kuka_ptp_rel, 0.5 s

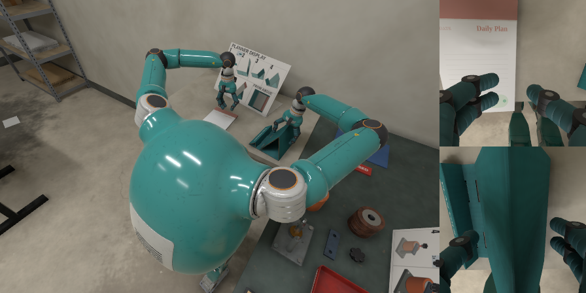R joints 99 45 -87 86 -78 72 -31, 504 -67 941, 0 14 -99, 1 -99 -14, 78, tips 0 -46 149, 12 48 149, -12 50 149. L joints 84 71 -66 105 -82 86 -31, 454 232 987, 0 -10 -100, 10 -99 10, 29, tips 0 24 146, 12 -23 147, -12 -23 147. Torso joints 480. Base. Camera -276 -271 1633, 55 41 -73, 63 -78 4

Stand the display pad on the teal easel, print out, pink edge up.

R: PTP_REL {A1 6.54, A2 8.25, A3 5.31, A4 4.37, A5 6.50, A6 8.72, A7 -0.70}
R: GRIP(104.0)
R: SET_thumb({thumb_x 0.0, thumb_y -10.4, thumb_z -2.9})
R: SET_index({index_x 0.0, index_y 7.5, index_z -1.9})
R: SET_middle({middle_x 0.0, middle_y 4.5, middle_z -1.0})
L: PTP_REL {A1 -4.33, A2 3.97, A3 -3.39, A4 2.52, A5 -5.24, A6 -2.64, A7 0.20}
